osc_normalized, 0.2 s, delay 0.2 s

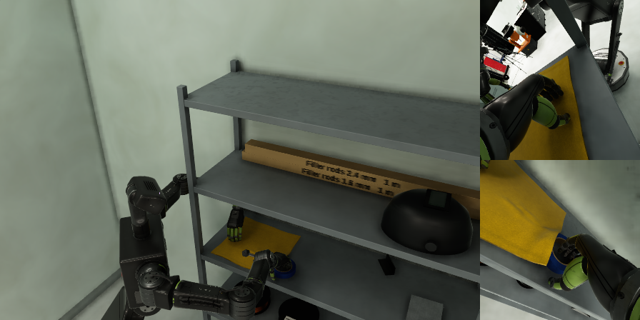R 564 -20 24, 14 7 -99, 69 71 15, 60, tips 15 9 124, 21 84 125, 4 84 125, -12 85 122, -27 86 109. L 437 286 17, 5 -3 -100, 53 85 0, 42, tips 15 -18 124, 21 -75 125, 4 -76 125, -12 -76 122, -27 -78 109. Camera 119 -1385 1371, 19 86 -48, 97 -23 -4

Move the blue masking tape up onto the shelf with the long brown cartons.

[0.000, 0.000, 0.000, 0.000, 0.000, 0.000, -0.10, 0.003, 0.038, -0.003, 0.000, -0.033, -0.004, 0.000, -0.028, -0.002, 0.000, -0.032, 0.000, 0.000, -0.025, 0.000, 0.000, 0.000, 0.000, 0.000, 0.000, 0.000, 0.11, 0.000, 0.000, 0.000, 0.000, 0.000, 0.000, 0.000, 0.006, -0.005, 0.000, 0.000, 0.000, 0.000, 0.000, 0.000]
